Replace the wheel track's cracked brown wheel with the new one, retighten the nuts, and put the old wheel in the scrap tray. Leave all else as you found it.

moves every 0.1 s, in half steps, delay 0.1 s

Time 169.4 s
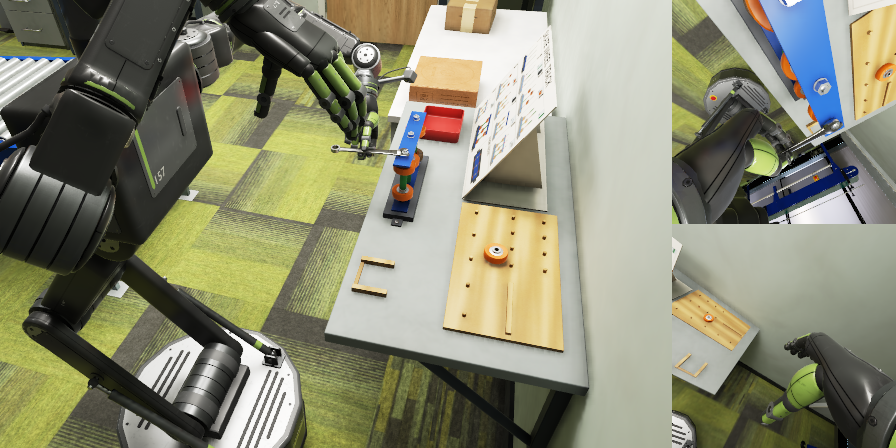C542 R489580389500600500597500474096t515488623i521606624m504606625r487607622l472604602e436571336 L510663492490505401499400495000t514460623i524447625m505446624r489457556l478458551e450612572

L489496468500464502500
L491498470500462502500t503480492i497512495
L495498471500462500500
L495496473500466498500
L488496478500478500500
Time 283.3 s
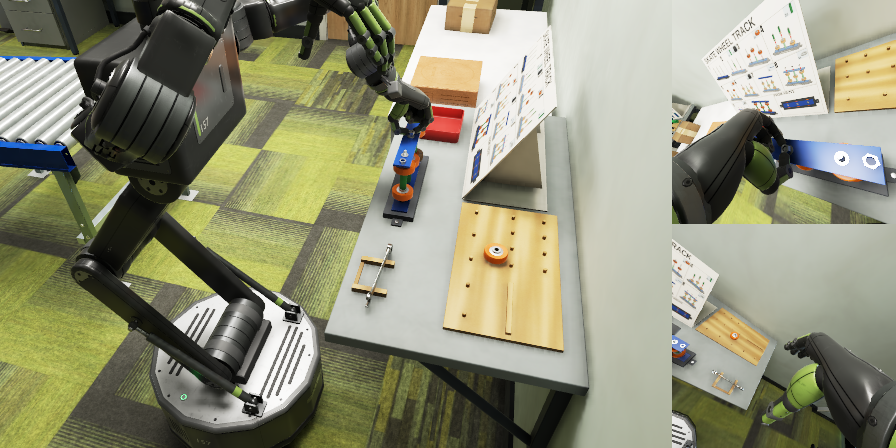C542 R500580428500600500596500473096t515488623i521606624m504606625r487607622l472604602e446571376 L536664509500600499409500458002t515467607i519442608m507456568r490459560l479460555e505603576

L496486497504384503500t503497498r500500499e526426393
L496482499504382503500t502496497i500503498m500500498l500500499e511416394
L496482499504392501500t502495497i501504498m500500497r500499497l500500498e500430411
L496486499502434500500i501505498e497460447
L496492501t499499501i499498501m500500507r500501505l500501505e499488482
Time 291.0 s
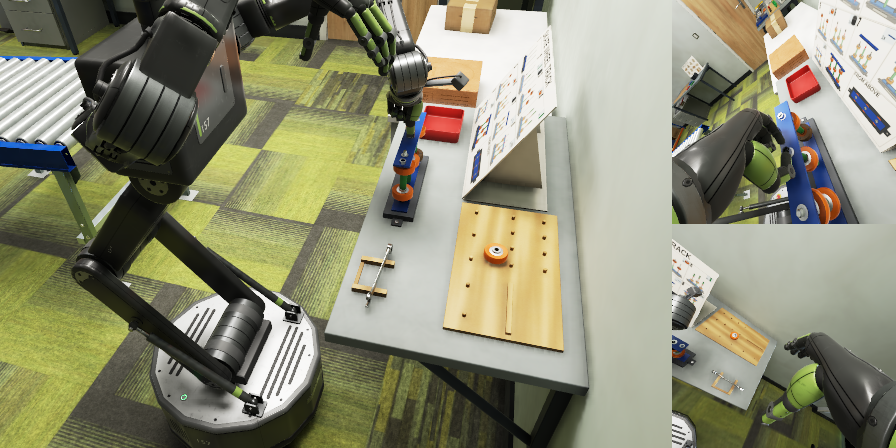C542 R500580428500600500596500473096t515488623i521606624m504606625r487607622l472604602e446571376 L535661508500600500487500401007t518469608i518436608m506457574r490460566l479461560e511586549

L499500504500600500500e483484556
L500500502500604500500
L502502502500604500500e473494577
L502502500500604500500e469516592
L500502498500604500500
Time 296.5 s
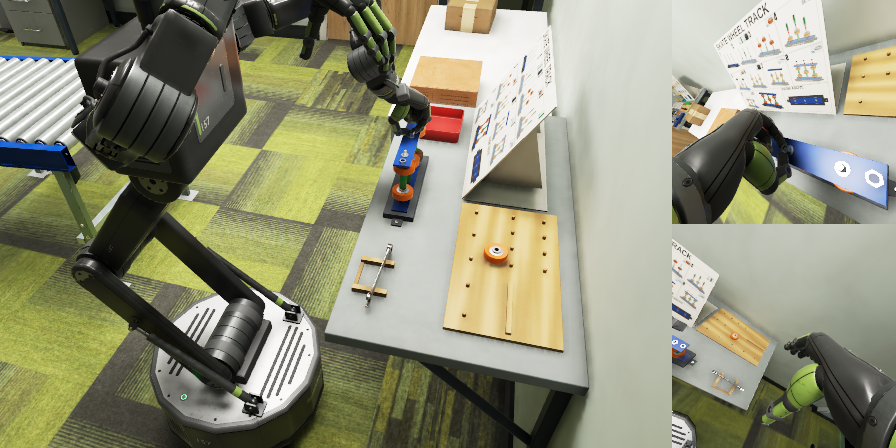C542 R500580429500600500596500473096t515488623i521606624m504606625r487607622l472604602e446571376 L536664509501600499412501453000t514465605i519445607m506455563r490458556l478458551e507598571

L499490492t507497498i501504498r500499499l500500499
L499490492
L500490490
hold
hold
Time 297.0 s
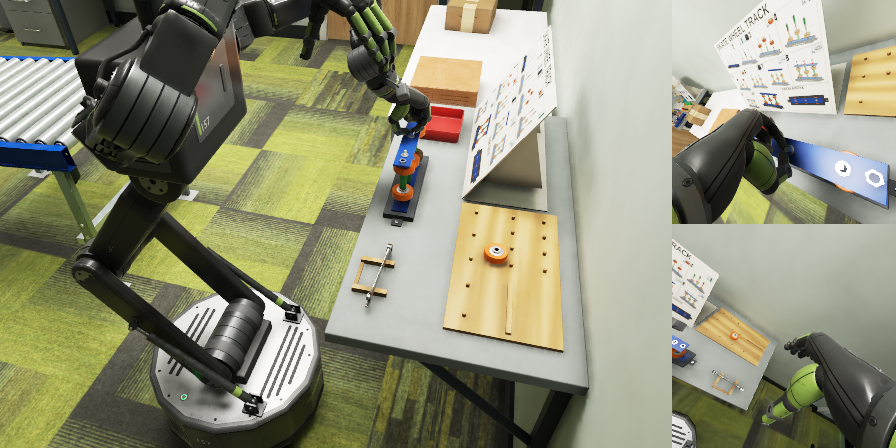C542 R500580429500600500596500473096t515488623i521606624m504606625r487607622l472604602e446571376 L536664509501600500412501453000t516465606i519445607m506455563r490457556l478458551e507597571

hold
hold
L498498498500500500500
hold
hold
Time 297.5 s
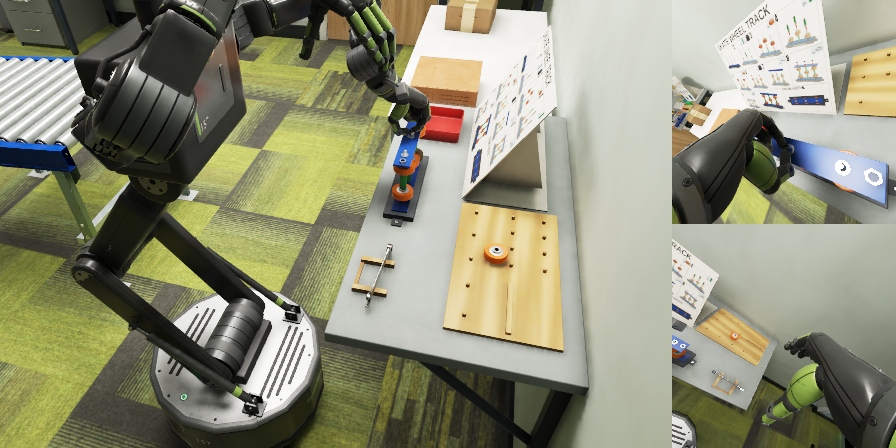C542 R500580429500600500596500473096t515488623i521606624m504606625r487607622l472604602e446571376 L535664509501600500412501453001t518465606i519445608m506455563r490457556l478458551e507597571

hold
L498498500500500500500
hold
Lt501496498
hold
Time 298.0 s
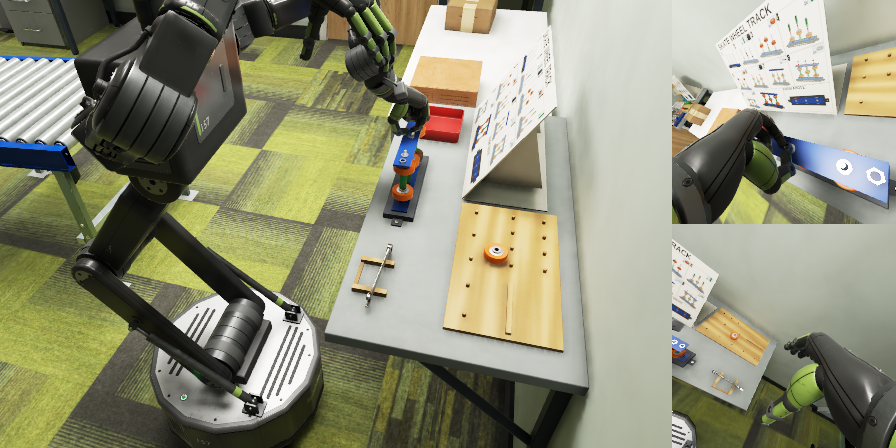C542 R500580428500600500596500473096t515488623i521606624m504606625r487607622l472604602e446571376 L535664510502600499412501453000t519465606i519446607m506455563r490457556l478458551e506598572

L498498500500500500500
hold
Lt501495497i500506498
hold
Lt501495498i501505499
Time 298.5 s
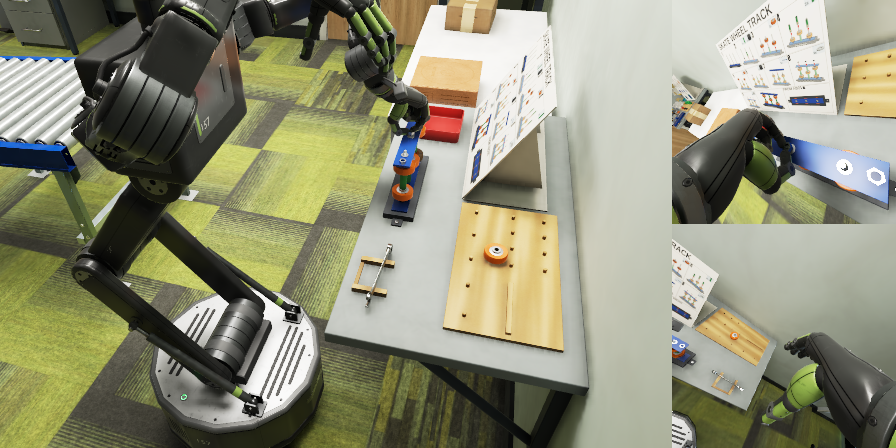C542 R500580428500600500596500473096t515488623i521606624m504606625r487607622l472604602e446571376 L535664510502600499412501453000t519465606i519446607m506455563r490457556l478458551e506598572

Lt500498499i500502499
Lt500501500i500499499
Lt500503501i500497499
Lt500505500i499495499
Lt500508501i499490500m500501504r500501502l500501501
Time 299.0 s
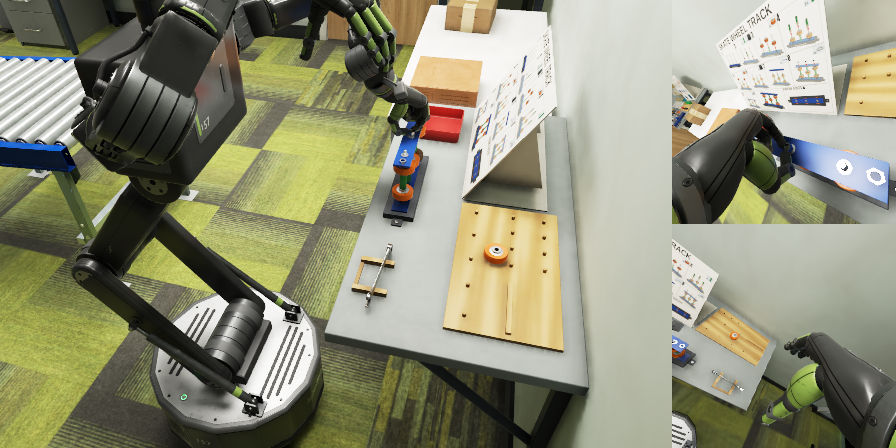C542 R500580428500600500596500473096t515488623i521606624m504606625r487607622l472604602e446571376 L535664510502600499412501453002t519466606i519445607m506455563r490457556l478458551e506598572

Lt499506501m500502507r500502506l501502505
Lt499501500m500502507r500501504l500501504
Lm500500506r500503504l501501506
Lm500500504r500501505
Lm500500503l501501504
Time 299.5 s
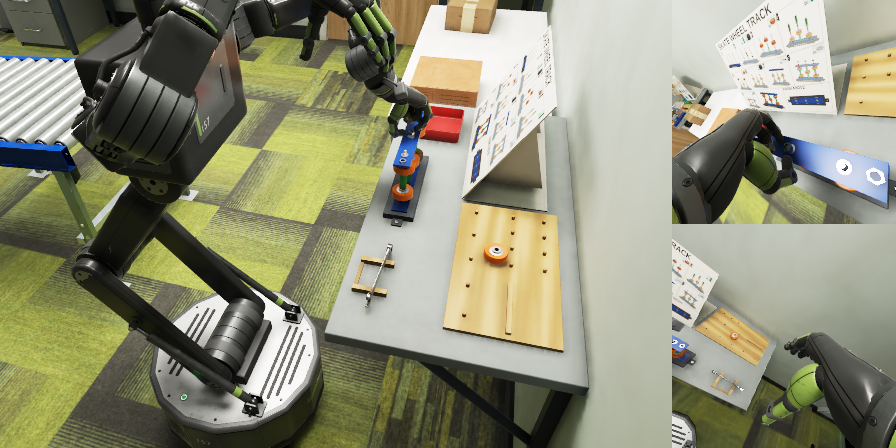C542 R500580428500600500596500473096t515488623i521606624m504606625r487607622l472604602e446570376 L535664510502600499412501453011t518472606i518435607m506457571r490459561l478460555e506598572

Lr500499503l500500502
Lr500500502
hold
hold
L504496487502500502500
L510496473503508507500
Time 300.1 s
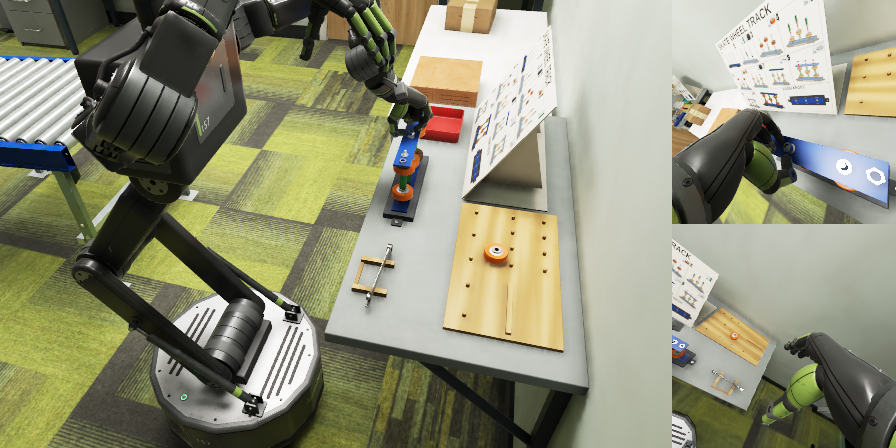C542 R500580428500600500596500473096t515488623i521606624m504606625r487607622l472604602e446571376 L535664509501600499412501453011t518471606i518435607m506457574r490460566l479461559e506598572

L510496477503540505500
L503496492502576502500e473502556
L500498502498592500500e456504580
L500498502496596499500
L498498500498596502500
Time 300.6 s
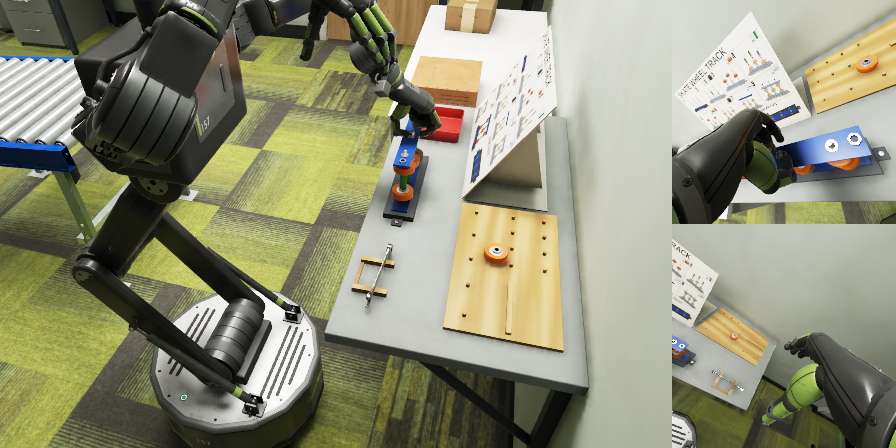C542 R500580428500600500596500473096t515488623i521606624m504606625r487607622l472604602e446570376 L537664506498600501400498506011t518471606i518435607m506457574r490460566l479461559e503598579

L500496498498596500500
L502496498498586500500e467498539
L502498498498576500500t499499500
L502496498496562499500
L502498500496534499500e495496503
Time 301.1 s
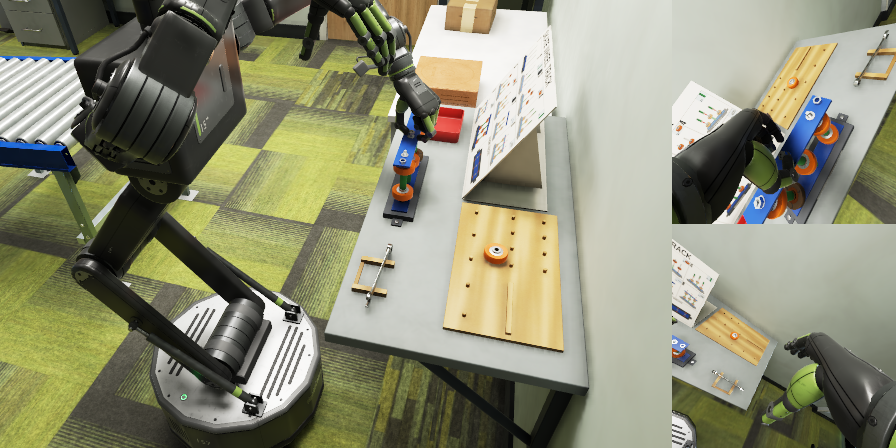C542 R500580428500600500596500473096t515488623i521606624m504606625r487607622l472604602e446571376 L537664505499600502434498576012t519473607i518435607m506457574r490460566l479461559e494599591

L504498499
Lt497497499
hold
L502498498t497496498
Lt497495498
L502498502t497495497
L499500508t496494497
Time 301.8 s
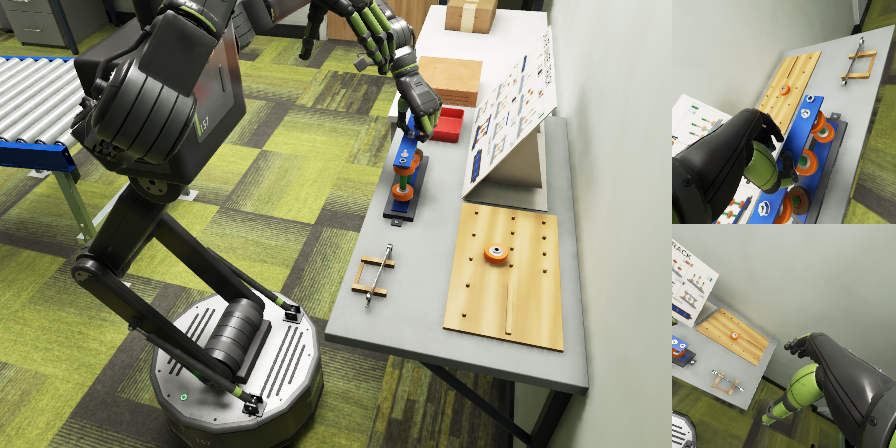C542 R500580428500600500596500473096t515488623i521606624m504606625r487607622l472604602e446571376 L537664505499600501442499581013t519474607i518435607m506457574r490460566l479461559e493599592

L494500511498510498500
L495500507500536498500t498495498
L496500501500558500500e507522497
L496498497500568502500e516540490
L497498495500578500500t501499500e523550482
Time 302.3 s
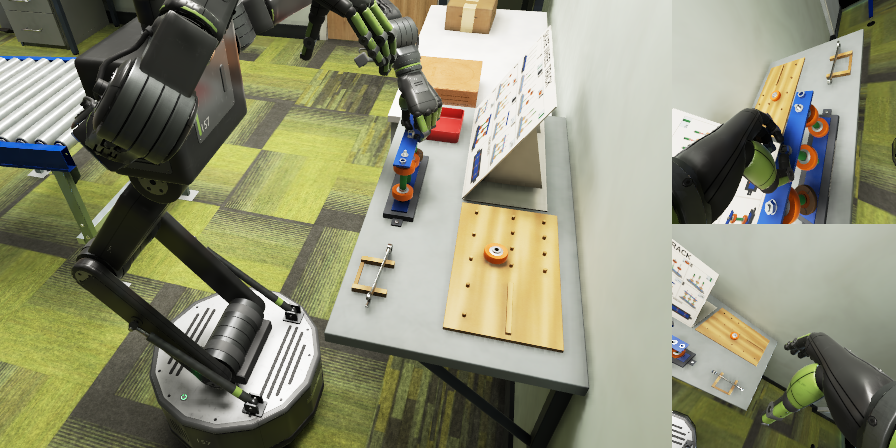C542 R500580428500600500596500473096t515488623i521606624m504606625r487607622l472604602e446571376 L537664507500600501462500593008t515469605i518435607m506457574r490460566l479461559e492601593

L497498495500584500500t502500501
L494498497498566500500
L496496497498532500500t502502501
Lt501502501
hold
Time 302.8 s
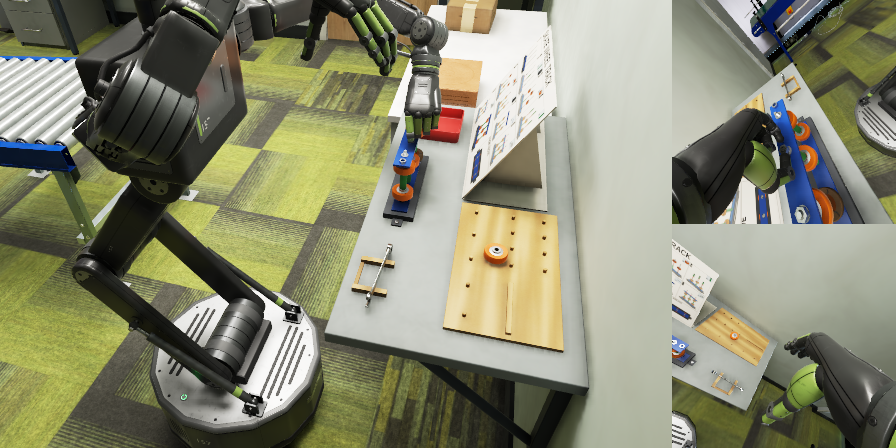C542 R500580428500600500596500473096t515488623i521606624m504606625r487607622l472604602e446571376 L537664506500600499519501598008t517469606i518435607m506457574r490460566l479461559e498609588

hold
Lt500501500
hold
hold
hold
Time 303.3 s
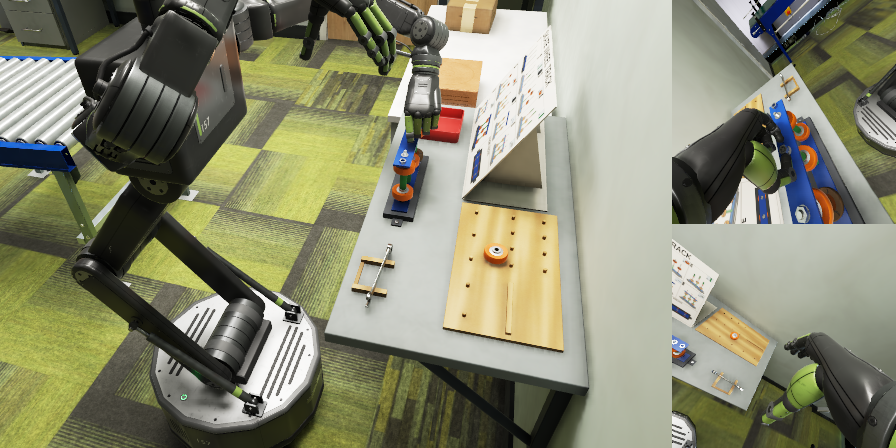C542 R500580428500600500596500473096t515488623i521606624m504606625r487607622l472604602e446571376 L537664506500600500519500598010t517471606i518435607m506457574r490460566l479461559e498609588

L498498498
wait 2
L496498499500502500500
L496498499500516500500
L498496500500530500500t500495500i500505500
L498498498500524498500
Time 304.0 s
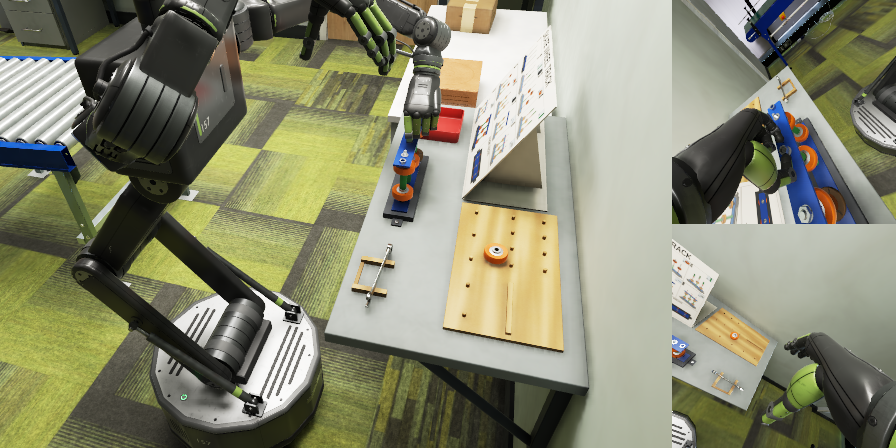C542 R500580428500600500596500473096t515488623i521606624m504606625r487607622l472604602e446571376 L536664506500600499527501596010t517471606i518435607m506457574r490460566l479461559e499610587

L498498498i500505500
Lt500502500i500500499
Lt500499499i500501499m500500499r500499499l500500499
Lt501497498i501503498m500500497r500500497l501500497
Lt501495497i501505498
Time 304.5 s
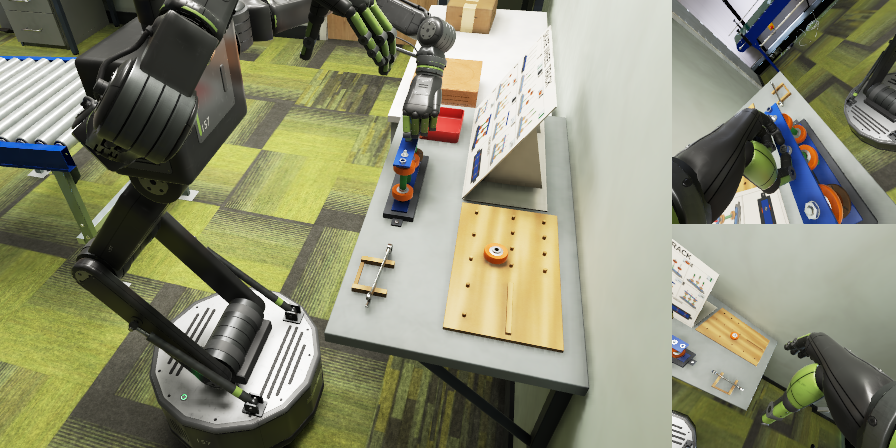C542 R500580428500600500596500473096t515488623i521606624m504606625r487607622l472604602e446571376 L537664506501600499534500594006t518469606i518439607m506457573r490460565l478461559e500610585

Lt501494498i501505499m500500497r500500497l501499497
Lt500494498i500504499m500500497r500500497l501500498
Lm500500497r500500497l500500498
L496496497502492500500t500494498i500504499m500500497r500500497l500500498
L496498499502458500500m500500497r500500497l500500498
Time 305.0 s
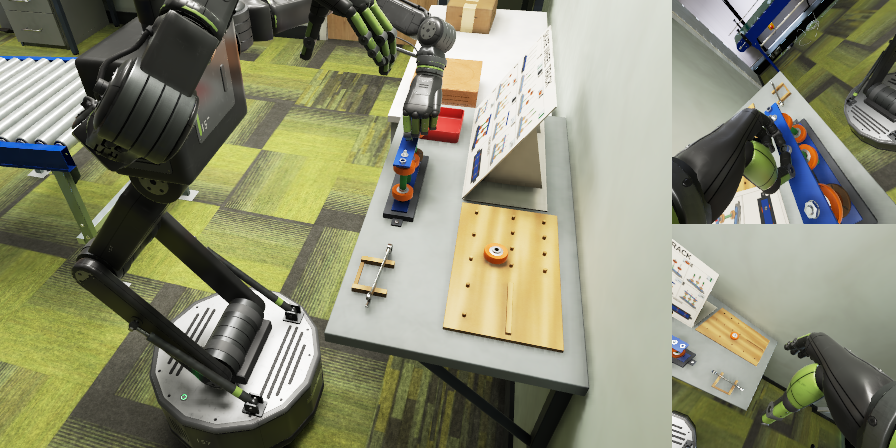C542 R500580429500600500596500473096t515488623i521606624m504606625r487607622l472604602e446571376 L537664506500600500533500594002t518467606i519443606m507457568r491460561l479460555e500610585

L498498500500422500500m500500497l500499498e465484543
L498496500500412500500t501494497m500500497r499499498l500499498
L498496500498418500500m500499498
L498496500498424498500i501504498l500499499
L498496498500430498500m500499499r500499499l500499499e488480510
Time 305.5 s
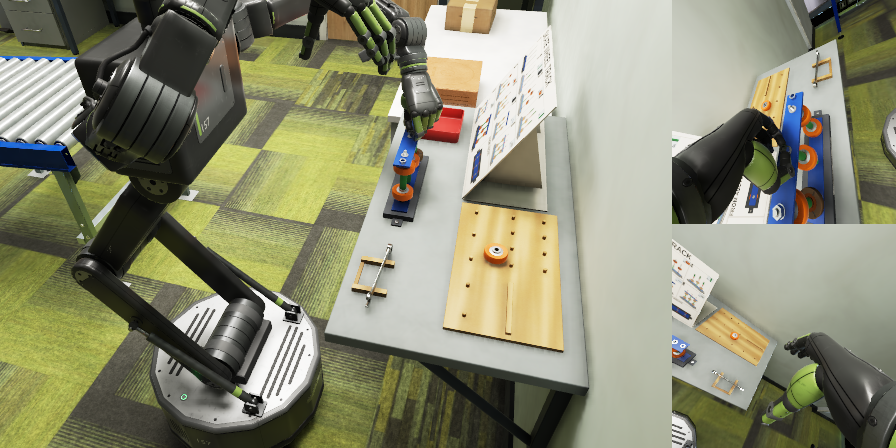C542 R500580429500600500596500473096t515488623i521606624m504606625r487607622l472604602e446571376 L537664507500600500468500595002t518466606i519443607m507456564r490459557l479459552e493607593

L498494498500438500500
L496492497500444500500
L496490497500446498500r500499499
L498486498500452498500
L498482500500460498500
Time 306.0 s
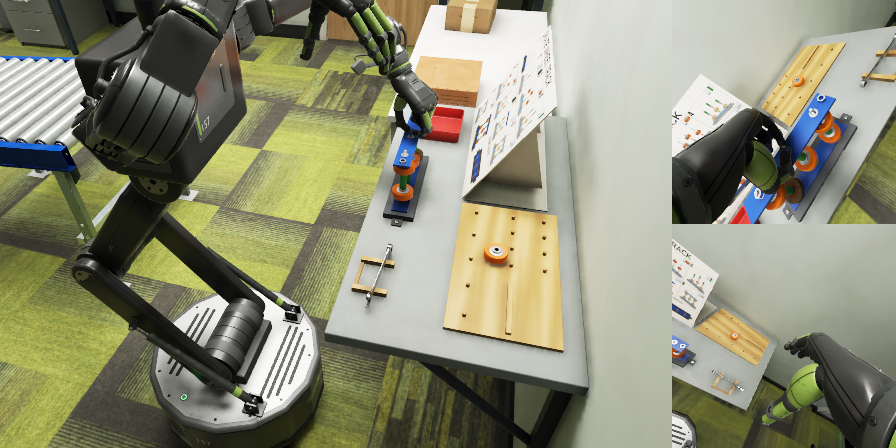C542 R500580428500600500596500473096t515488623i521606624m504606625r487607622l472604602e446571376 L537663507500600500423500564002t518466606i519443607m507456563r490458556l478458551e491604594

L500486502502474500500
hold
hold
L496498497
L492498485
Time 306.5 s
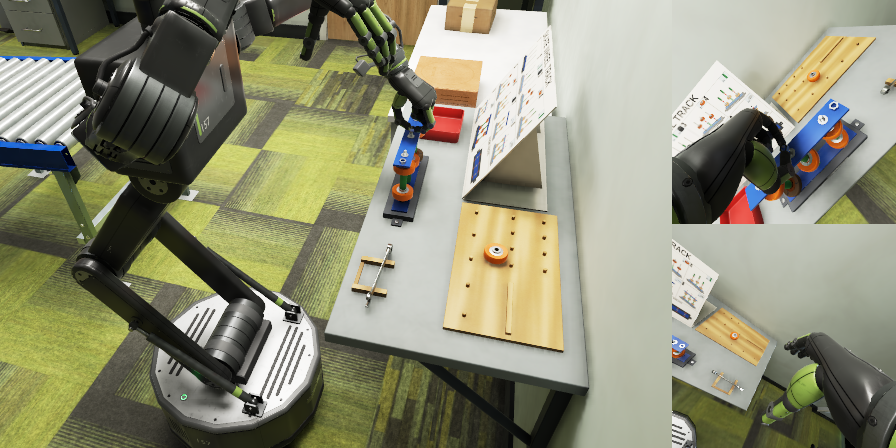C542 R500580428500600500596500473096t515488623i521606624m504606625r487607622l472604602e446570376 L537661507500600500414500551002t518466606i519443607m507456563r490458556l478458551e493603593

L489498470
L488500462e525490470
L488506462
L490510472
L492514485
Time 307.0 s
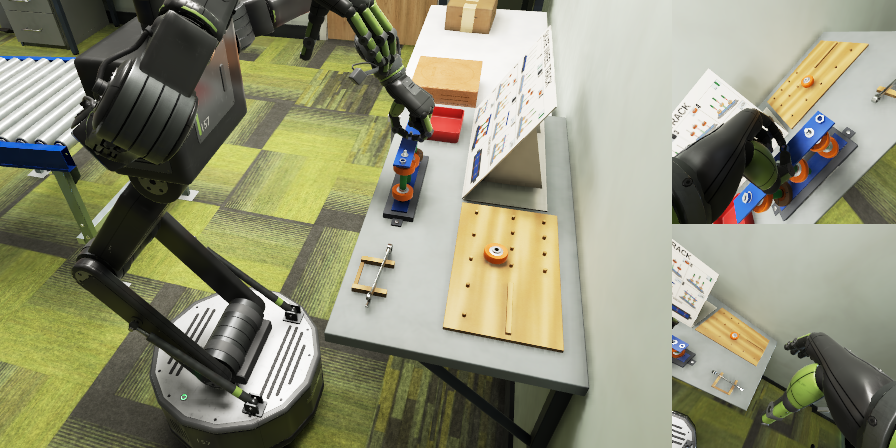C542 R500580428500600500596500473096t515488623i521606624m504606625r487607622l472604602e446570376 L535662499500600500414500551002t518466606i519443607m507456563r490458556l478458551e498602587

L495514495
L496512499
L498506500
Lt500497499i500504498r500499500
Lt500499499i500501499
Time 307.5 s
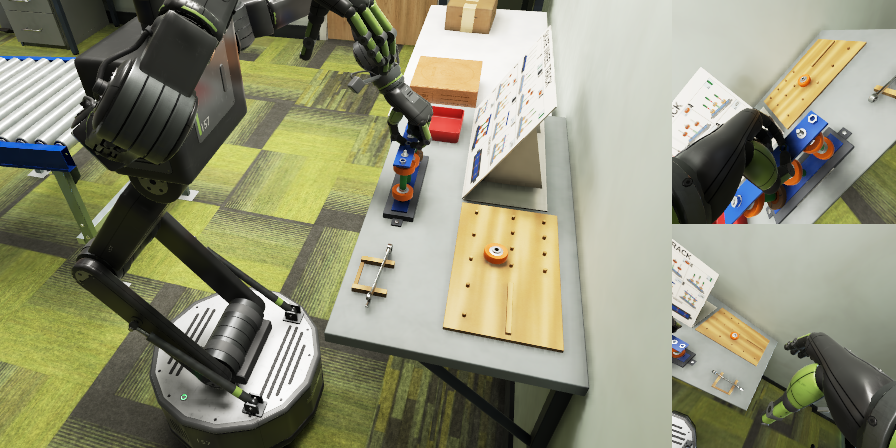C542 R500580428500600500596500473096t515488623i521606624m504606625r487607622l472604602e446570376 L534665498500600500414500551002t518466606i519443607m507456563r490458556l478458551e499603585

Lt500501500i500499500r500501500
Lt500503500i500497500r500501500
Lt500506500i500495500
Li500496500
Lt500502500i500497500m500501503r500501502l500501502
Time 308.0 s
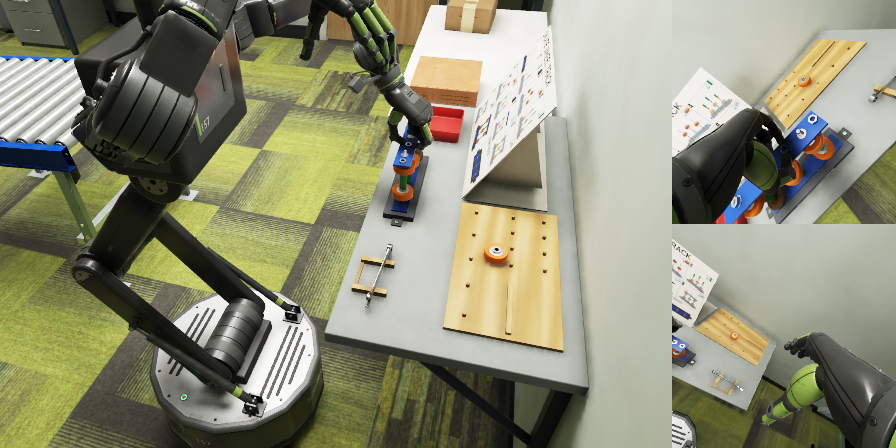C542 R500580428500600500596500473096t515488623i521606624m504606625r487607622l472604602e446570376 L534665498500600500414500551008t518470606i518438607m507456563r490458556l478458551e499603585

Li499498500m500500506r500501504l500501503
L498496500m500500506l501503504
L498486500m500500506r500501506l501501505
L498474500i500499501m500500505
L498468500m500500504r500500504l500500503
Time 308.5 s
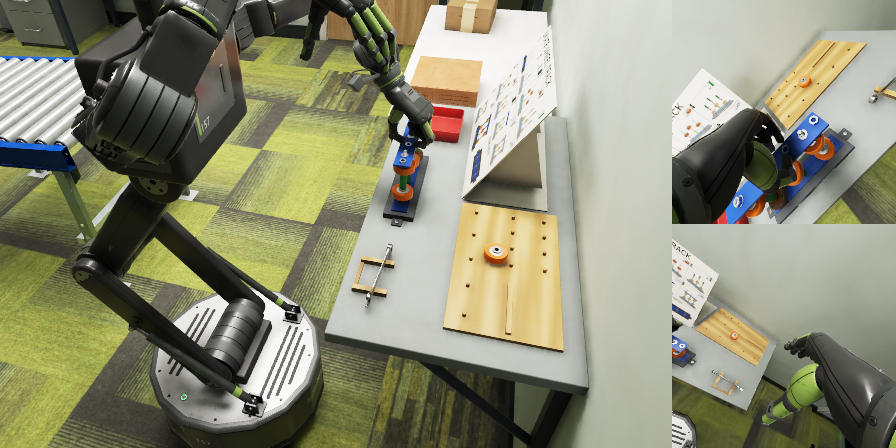C542 R500580428500600500596500473096t515488623i521606624m504606625r487607622l472604602e446570376 L534663498500600500414500551010t518471606i518435607m507456571r490460562l479461556e499603585

L498466500r500500502
L498478500r500500502l500500502
Lm500500501
L498498500
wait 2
L500498510500530500500e483490519
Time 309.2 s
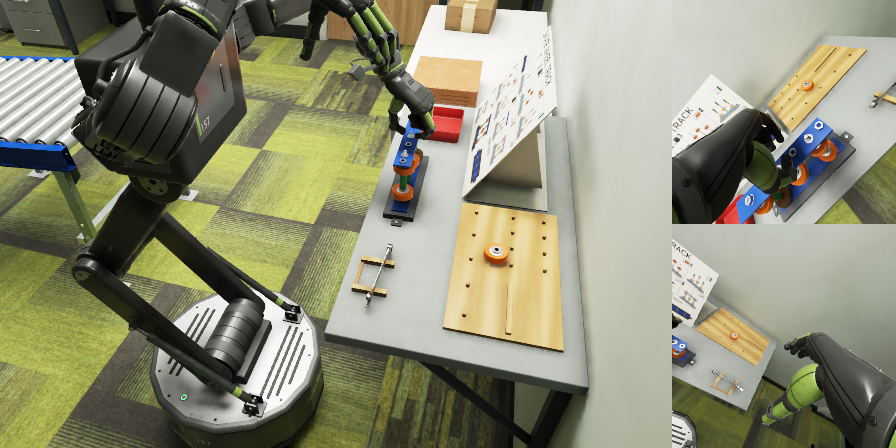C542 R500580428500600500596500473096t515488623i521606624m504606625r487607622l472604602e446570376 L534658498500600500414500551011t518471606i518435608m507456574r490460566l479461560e499601586

L503498521500558500500e470494534
L506496525500568500500e472504534
L508496524498568500500
L509498522498568500500
L507498521500568500500e500510502
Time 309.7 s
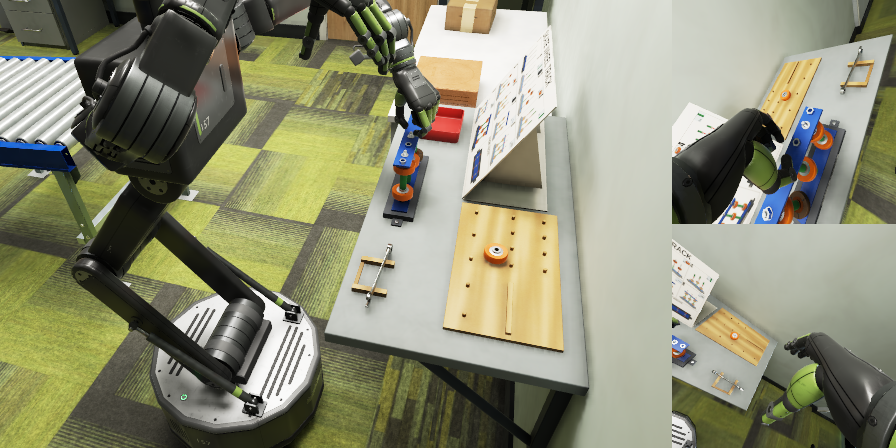C542 R500580429500600500596500473096t515488623i521606624m504606625r487607622l472604602e446570376 L536658503500600500446499584011t518471606i518435608m507456574r490460566l479461560e493601592

L504496523500572500500e507508493
L504496525500576500500e514514486
L504498527500584500500e527518472
L503498529500592500500e537514457
L505500533500598500500e541510448
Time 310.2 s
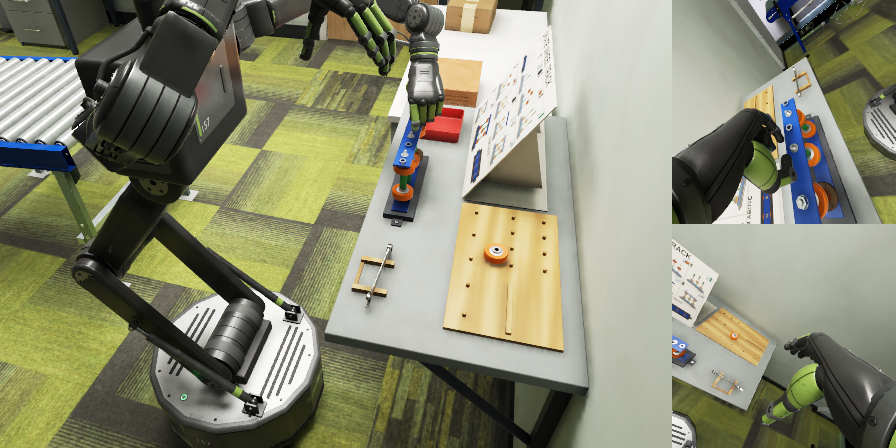C542 R500580428500600500596500473096t515488623i521606624m504606625r487607622l472604602e446571376 L538658509500600501512499599011t518471606i518435608m507456574r490460566l479461560e496605589

L504504535500600500500e545508438
L502504535500600500500e543506434
L502504535500600500500e537500435
L504504535502602498500
L506504535502600498500
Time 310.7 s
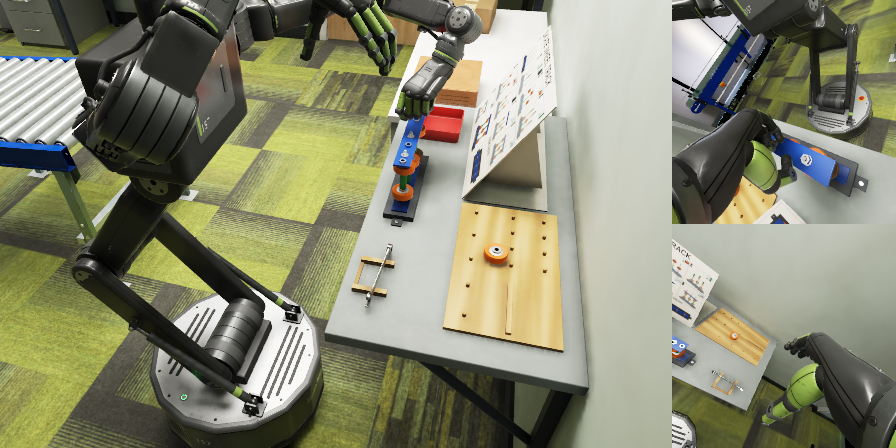C542 R500580428500600500596500473096t515488623i521606624m504606625r487607622l472604602e446571376 L539659519500600499586501551011t518471606i518435608m507456574r490460566l479461560e506606575

L504502525504574501500e517490456
L500500512504534499500
hold
hold
hold
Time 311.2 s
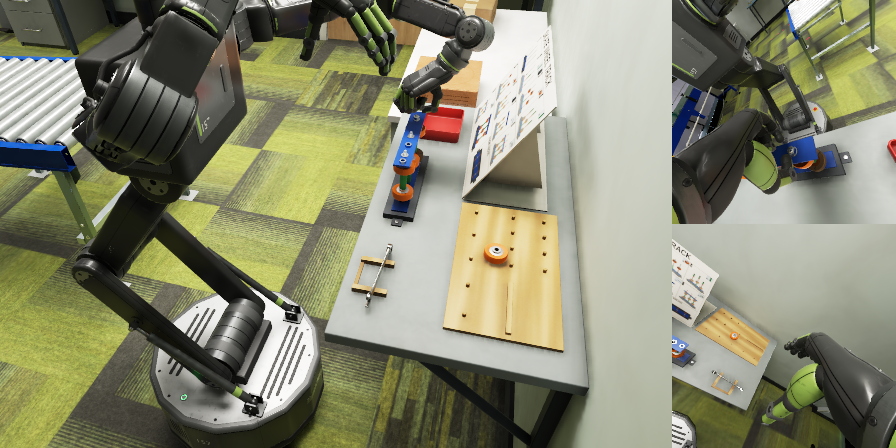C542 R500580428500600500596500473096t515488623i521606624m504606625r487607622l472604602e446570376 L541660524500600500600500501011t518471606i518435608m507456574r490460566l479461560e510605567

hold
L498500500500500500500
L498508500
L498518500
L498520502
L498516502t500495501i501505500
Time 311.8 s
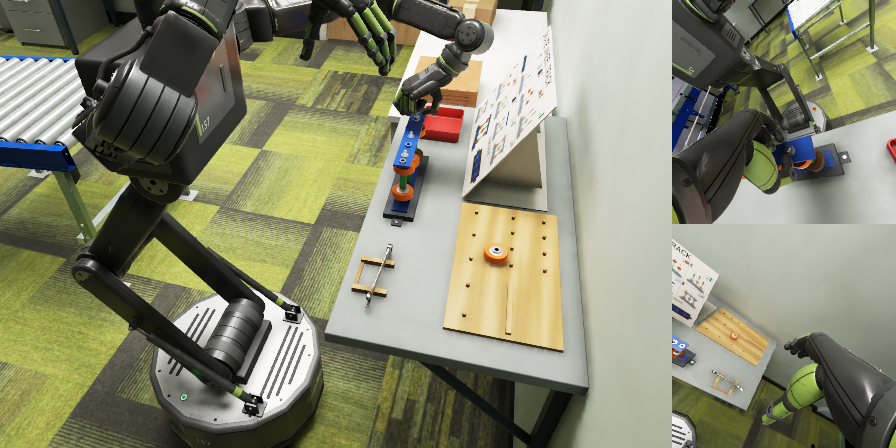C542 R500580428500600500596500473096t515488623i521606624m504606625r487607622l472604602e446570376 L541662524500600500600500501011t518471606i518435608m507456574r490460566l479461560e510606567

hold
Li500505500
Lt500498500i500504500
Lt500502499i500501499
Lt500500498i500503498m500500498r500499499l500500499
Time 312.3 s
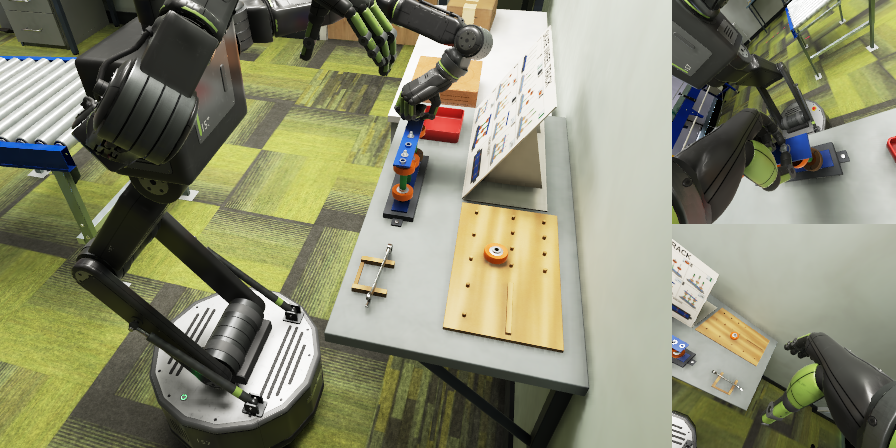C542 R500580428500600500596500473096t515488623i521606624m504606625r487607622l472604602e446570376 L541665524500600500600500501003t518467607i518441608m507456574r490460566l479461560e510607567

Lt500496497i501505497m500500497r500500497l500500497
Lt500494497i501506497m500500497l501500497
L498498500500492500500t500494498i501507497m500500497r500500497
L500498498500452500500t500494498i501508497m500500497r500500497l501499498
L500498498500410500500t501494498m500500497l500500498e475504553
L502498500500388500500m500500497r500500497l500500498
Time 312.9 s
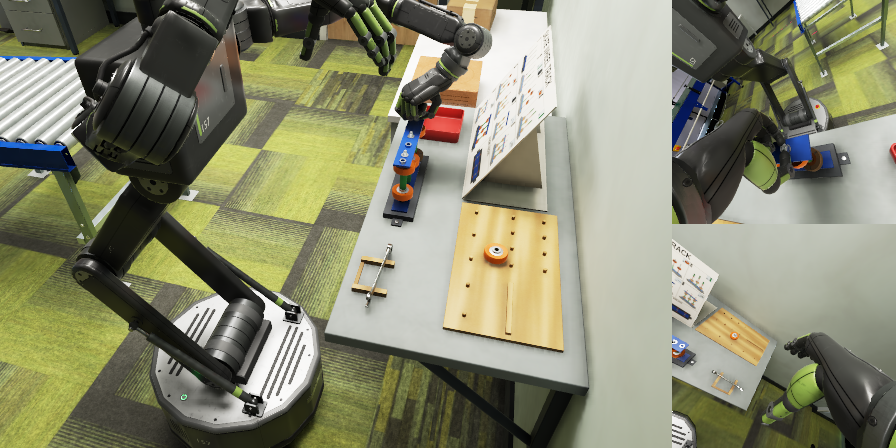C542 R500580428500600500596500473096t515488623i521606624m504606625r487607622l472604602e446570376 L541665524500600500599500515002t518466606i518442607m507456570r491460562l479460556e509608569

L502498500500384500500t501493497m500500497r500500497l500500498e452498581
L502498500500384498500t501494498i501506497m500500497l500499498
L502498500498386498500t501495498m500500497r499499498l500499498
L500498500498388498500i501505498m500500497r499499498l500499498e433494574
L500498500498390500500t500496498i501504498m500499498
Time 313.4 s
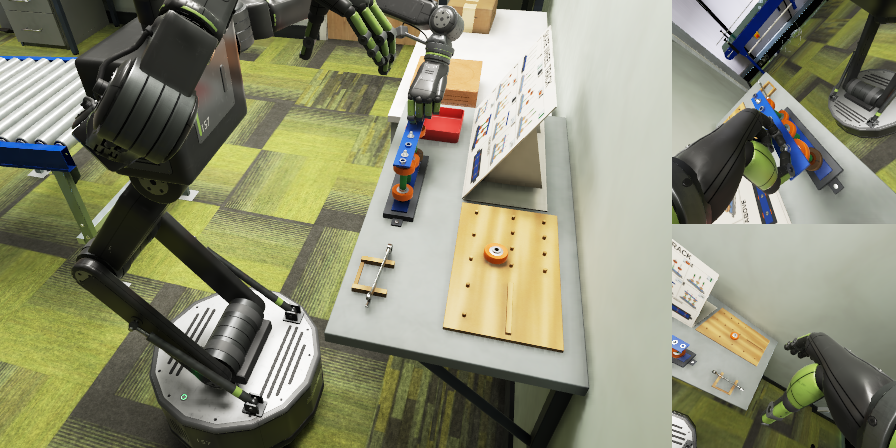C542 R500580429500600500596500473096t515488623i521606624m504606625r487607622l472604602e446571376 L542665525500600501535499594001t518466606i519443607m507456565r490460558l479459553e495608591

L498498500498402500500r500499499l500499499e448484544
L498498500498418500500t500497499r500498499
L498498498500424500500i500503499
L498496498500426500500m500500501r500499500
L498496498500428500500
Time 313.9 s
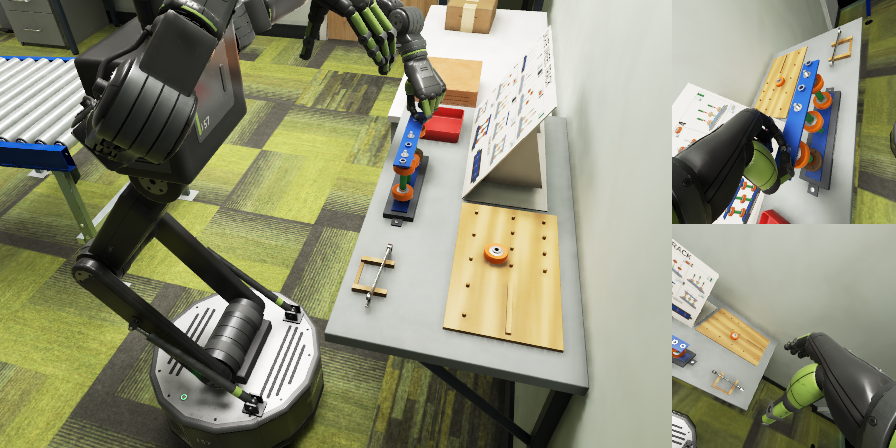C542 R500580429500600500596500473096t515488623i521606624m504606625r487607622l472604602e446571376 L542665525500600500451500587002t517466606i519443607m507455563r490458556l478458551e482605602

L500498498500428500500t501498499r500500501l500501501
L500498498502424498500i500502499m500501502r500500502l501501502
L500498500502418498500r500501502
L498498500502414500500m500501502
L498498498502402500500m500500502r500500501l500500501
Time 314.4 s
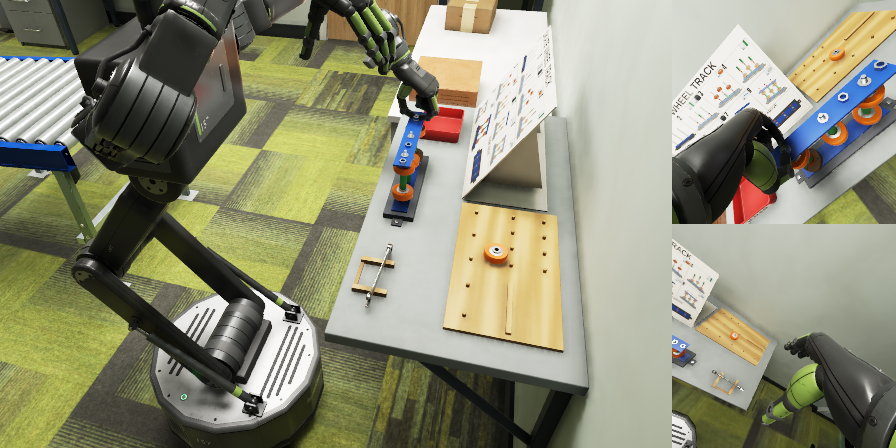C542 R500580429500600500596500473096t515488623i521606624m504606625r487607622l472604602e446571376 L542665526500600499406500535002t517467607i518443608m507456565r490458558l479459553e483604602

L498498498502390500500
L498498498502384500500t502497498i501503498
L500498500504382501500m500500499
L498498498504384501500r500500499l500500499e566490403
L499498496504384503500t501496498i500504498e555464398
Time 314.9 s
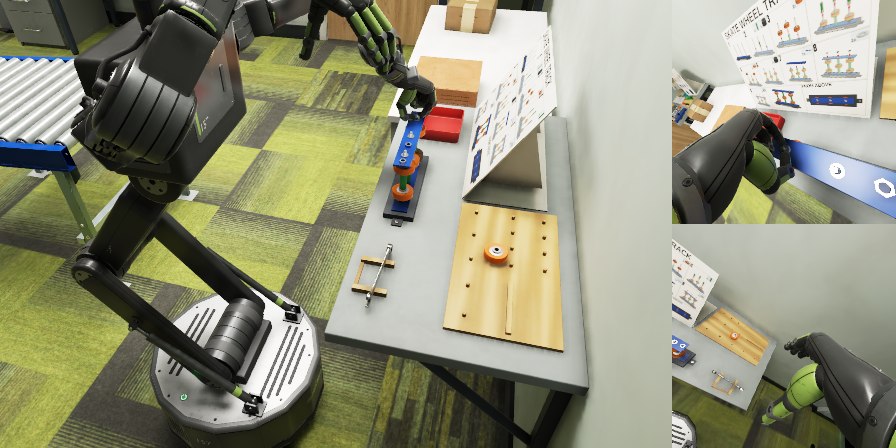C542 R500580428500600500596500473096t515488623i521606624m504606625r487607622l472604602e446571376 L541665526500600498419499441002t517467606i519443608m507456567r490458559l478459554e500603585

L499496496504382503500t501495498m500499498r500499498l500500498e541440399
L496496497504388503500t501496498e529448411
L496496497504426501500t501499499i501502499m500500499r499500500l501500500
L498496498t500501500i500499500m500501501r500501501l500500501e506490477
L498496500500494502500t500504501i500497500
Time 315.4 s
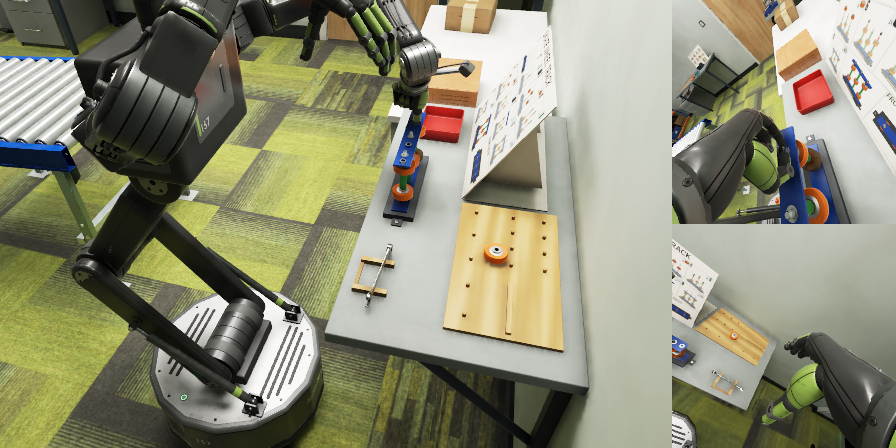C542 R500580428500600500596500473096t515488623i521606624m504606625r487607622l472604602e446570376 L540665526501600500501500400002t517466606i518442608m507455564r490457557l478459552e509593564

Lt500506501i499496500
Lt500506501i499494500m500500504r500501503l500500502
Lt500502500m500500506r500501505l500500503
Lt501500500m499500506l501501505
L498498500500506500500m499500505r500501504
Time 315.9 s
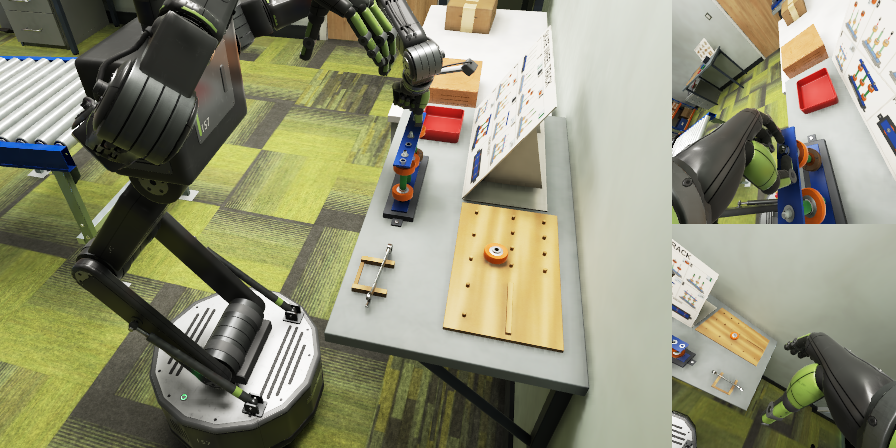C542 R500580428500600500596500473096t515488623i521606624m504606625r487607622l472604602e446571376 L541664525500600500504500400012t517472607i518435608m507456569r490459561l478459555e509592563

L500498502500544500500r500500502l501501503
L500498502500588500500m500500502r500500502
L500498502500610500500e470484560
L499496504500616498500i500501500
L500496502500616500500
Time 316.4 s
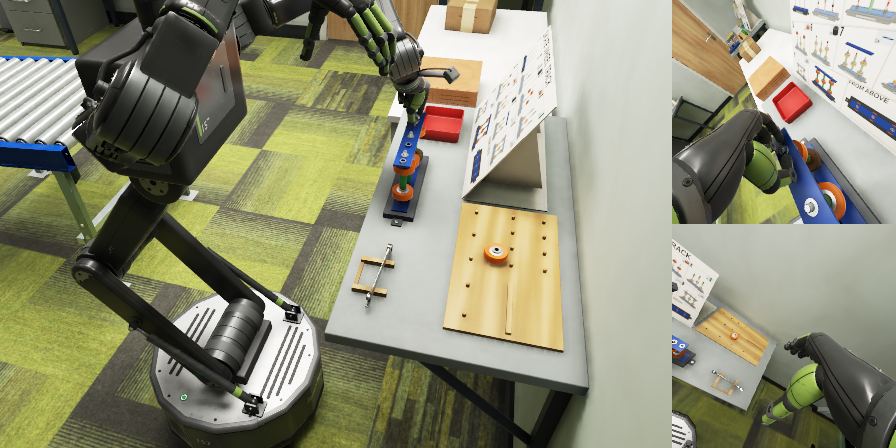C542 R500580428500600500596500473096t515488623i521606624m504606625r487607622l472604602e446571376 L541665526499600500451499413011t518472607i517434608m506457574r490460565l479461559e505590571

L502498500500616500500
L502498500498614500500
L500498500498612500500
L500498500498600498500
L502496498498586498500
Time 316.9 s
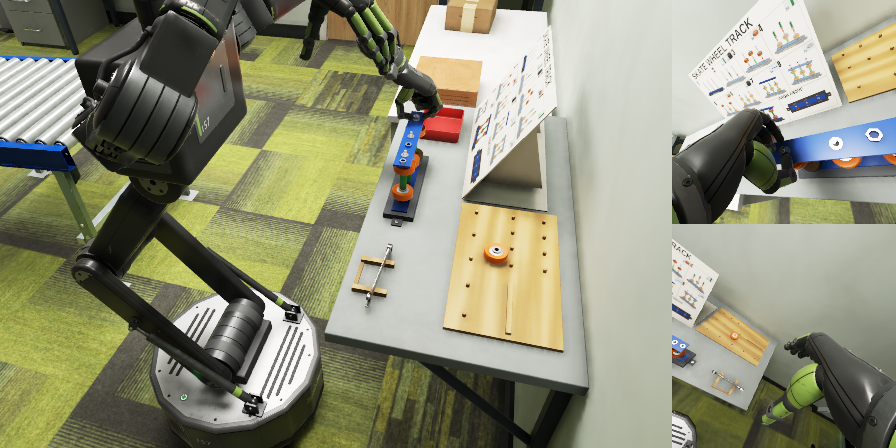C542 R500580428500600500596500473096t515488623i521606624m504606625r487607622l472604602e446571376 L542665526499600501400499501011t518472607i517435608m506457574r490460566l479461559e489596595

L502498498498578500500
L500498498498574500500
L500498498498570500500
L500496498500568500500e499514504
L500496498500570500500e511524496
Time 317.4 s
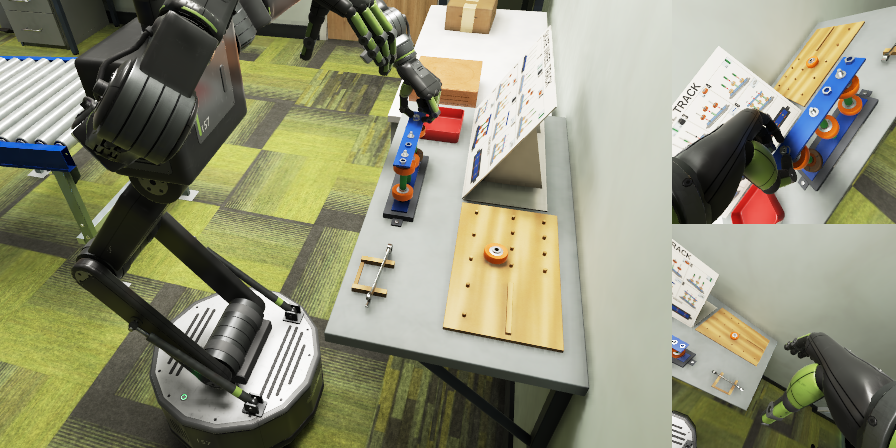C542 R500580428500600500596500473096t515488623i521606624m504606625r487607622l472604602e446571376 L542665525500600500427500568011t518472607i517435608m506457574r490460566l479461559e481601602

L498498498500574500500e520532489
L499498496498576500500e527538484
L497498495500582500500e539536472
L496500497500598500500
L495498495500612500500
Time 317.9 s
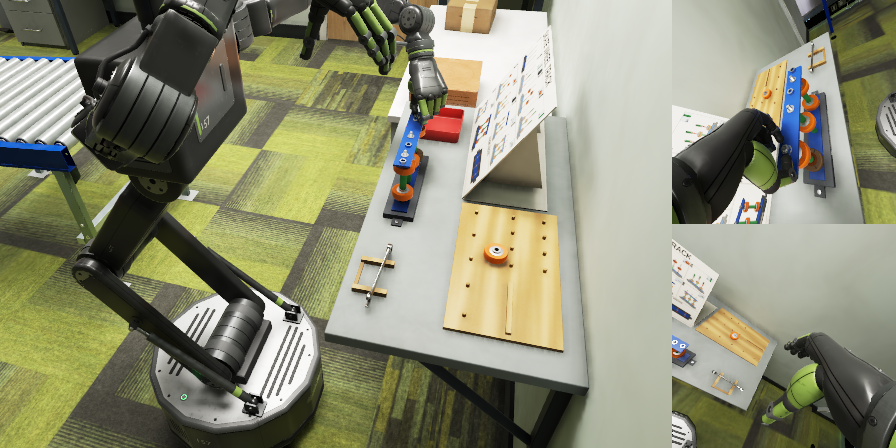C542 R500580429500600500596500473096t515488623i521606624m504606625r487607622l472604602e446570376 L542665525500600500487500599011t518472607i517435608m506457574r490460566l479461559e487609599

L495496493500616500500
L495496495500618500500
L494496497500618500500e563492411
L494498499502618498500
L494496501503618496500e540482419
